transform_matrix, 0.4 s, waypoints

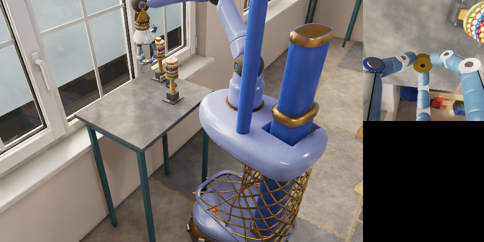R 467 210 1002, 0 0 -100, -99 12 0, 22, tips 0 -20 146, 16 10 145, -16 9 145. Base. Camera -609 891 1609, 62 -51 -60, -64 -76 -2
matrix: -0.115 -0.993 0.004 0.467 -0.993 0.115 0.004 0.210 -0.004 -0.003 -1.000 1.002; gripper: 0.022; thumb: 0.000 -0.020 0.146; index: 0.016 0.010 0.145; middle: -0.016 0.009 0.145
base: 0.000 0.000 0.000

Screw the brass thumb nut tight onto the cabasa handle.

matrix: 0.073 -0.997 -0.002 0.431 -0.997 -0.073 0.001 0.171 -0.001 0.002 -1.000 1.053; gripper: 0.007; thumb: 0.000 -0.012 0.142; index: 0.004 0.003 0.139; middle: -0.005 0.002 0.140
